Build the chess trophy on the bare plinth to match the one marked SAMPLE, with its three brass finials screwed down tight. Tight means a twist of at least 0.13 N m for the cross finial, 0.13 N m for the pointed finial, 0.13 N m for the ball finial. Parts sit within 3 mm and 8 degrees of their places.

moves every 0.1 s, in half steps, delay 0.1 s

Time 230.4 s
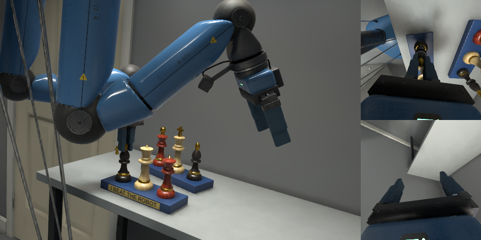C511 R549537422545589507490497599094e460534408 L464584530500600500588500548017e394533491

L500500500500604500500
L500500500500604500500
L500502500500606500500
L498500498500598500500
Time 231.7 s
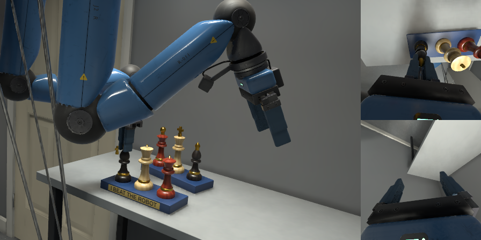C511 R549537422545589507490497599094e460534408 L464584530500600500568500427017e394533491

hold
L500500500
hold
L502492500
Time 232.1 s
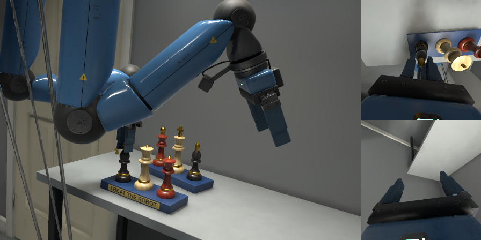C511 R549537422545589507490497599094e460534408 L464584530500600500568500427030e394533491

L500480500
L500466500
L500454500
L495456509500496500500
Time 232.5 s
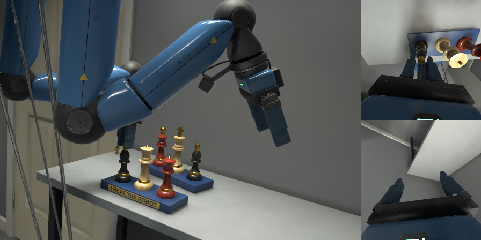C511 R549537422545589507490497599094e460534408 L464580530500600500568500427030e395533492

L485468522498488500500
L475484538498480500500
L465498555500472500500
L459508568500466502500
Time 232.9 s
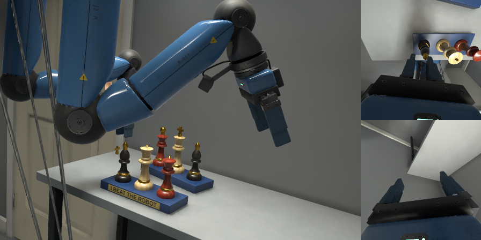C511 R549537422545589507490497599094e460534408 L460573536500600499576499435030e397533491

L455514573500462502500
L453518573502462500507
L453522573502462500500
L453524573500462502500
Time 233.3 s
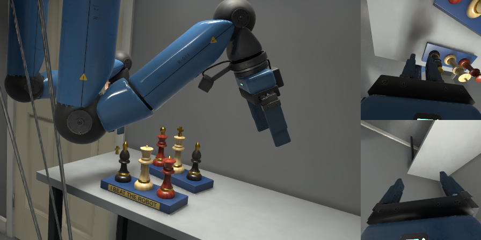C511 R549537422545589507490497599094e460534408 L451575550501600499590499456030e400534491

L454526575502462502500
L454528575502460502500
L454528575502462502500
L456530575500462502500
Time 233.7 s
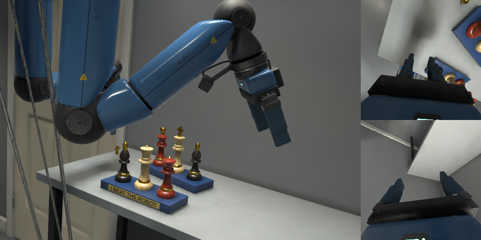C511 R549537422545589507490497599094e460534408 L440582568500600499599500488037e405534498

L456532575500462500500
L454534575502462500500
L453536573502462502500
L455538571502462502500
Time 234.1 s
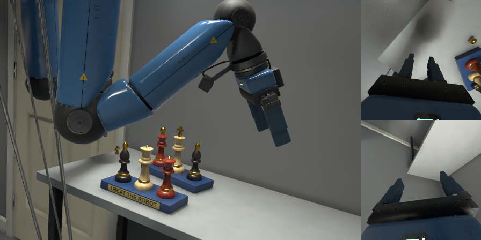C511 R549537422545589507490497599094e460534408 L430589584501600499599499516037e408533510

L459538568502464502500
L465536557500470502500
L472534546500476500500
L480528533502484500500
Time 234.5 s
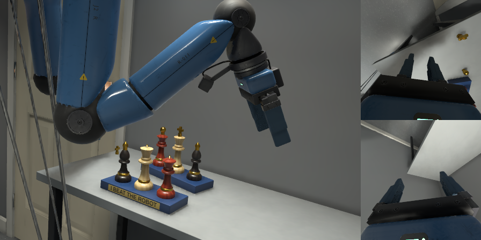C511 R549537422545589507490497599094e460534408 L422597597500600499592500538037e409531519

L490520517502492500500
L497512506502496502500
hold
L500500500500500500500
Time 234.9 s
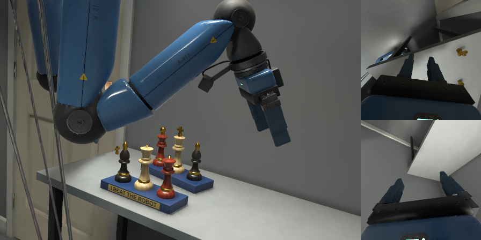C511 R549537422545589507490497599094e460534408 L419602602500600500589500546037e408530524

hold
hold
B500501496
B502502484
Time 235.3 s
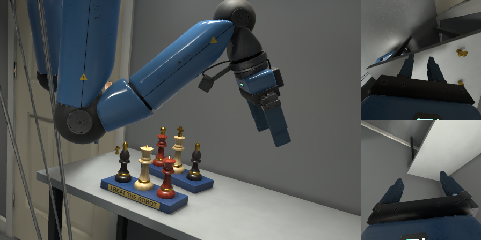C511 R549537422545589507490497599094e460534408 L419602602500600500589500546037e409530524

B505503467
B507505452
B509506442
B510506436
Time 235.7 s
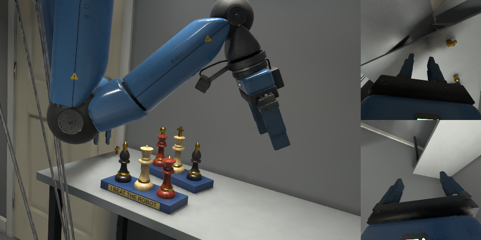C511 R547537413546589503499497600094e457534406 L434602603500600500593500538037e417530527

B510506436
B509506442
B507505452
B505503466
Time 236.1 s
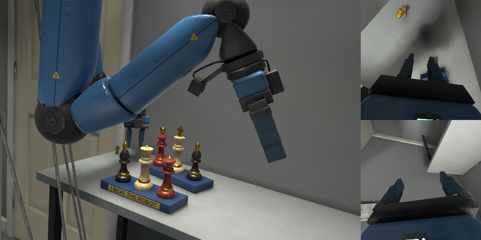C511 R542537394546589494518497598094e452534404 L467602602500600499598500519037e435530530

B502502482
hold
hold
hold
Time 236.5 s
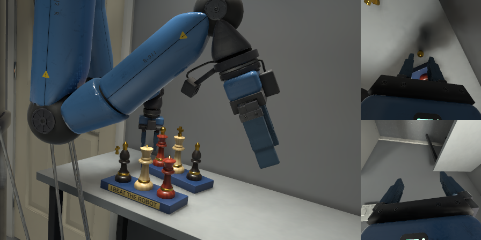C511 R539537387545589492524497597094e450534404 L478602600500600500599500513037e441530531

hold
hold
L502500500500496500500
L500500500500492500500
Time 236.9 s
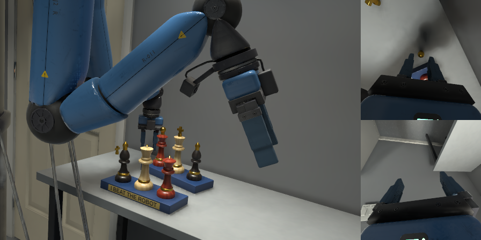C511 R539537387545589491524497597094e450534404 L478602600500600500599500513037e441530531

L500502498500486500500
L500506498500480500500
L500510498500472500500
L502512498500468500500
